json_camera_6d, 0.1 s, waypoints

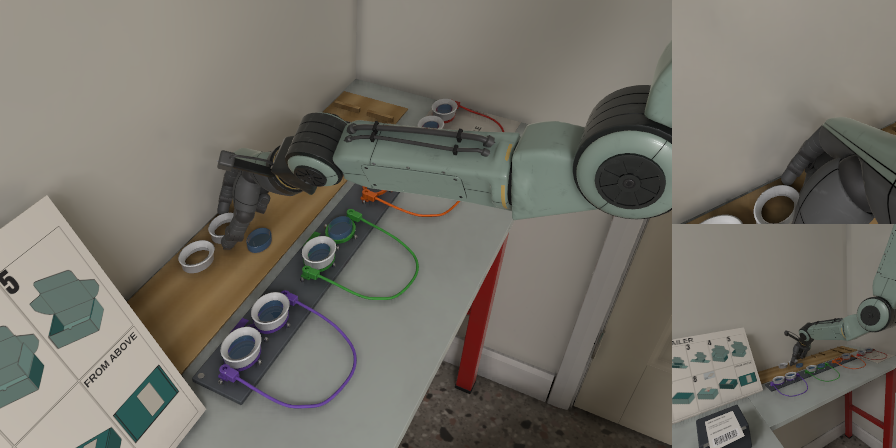R -161 -4 994, -44 73 52, -21 -65 73, 35, tips 19 19 148, 20 94 150, 8 52 90, -13 48 80. Base. Camera 1428, 0 -75 -66
{"arm": {"position": [-0.161, -0.004, 0.994], "rotation": [-0.873, -0.217, -0.436, -0.205, -0.648, 0.734], "gripper": 0.035, "thumb": [0.019, 0.019, 0.148], "index": [0.020, 0.094, 0.150], "middle": [0.008, 0.052, 0.090], "ring": [-0.013, 0.048, 0.080]}, "base": [0.000, 0.000, 0.000]}

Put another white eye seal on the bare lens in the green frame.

{"arm": {"position": [-0.161, -0.004, 0.993], "rotation": [-0.874, -0.223, -0.432, -0.197, -0.650, 0.734], "gripper": 0.028, "thumb": [0.019, 0.024, 0.148], "index": [0.020, 0.088, 0.150], "middle": [0.008, 0.052, 0.088], "ring": [-0.013, 0.048, 0.079]}, "base": [0.000, 0.000, 0.000]}
